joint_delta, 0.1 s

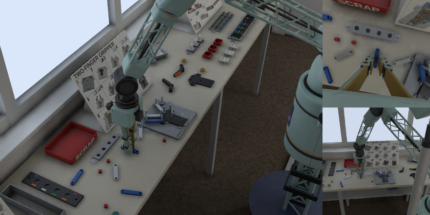R joints -37 55 96 0 28 33, 688 494 825, 0 0 -100, 7 -100 0, 15. Torso joints 192. Base. Camera -1 1554 2105, 35 -68 -65, -89 -46 0

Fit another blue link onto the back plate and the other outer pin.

R501490502499508500485 B500500500
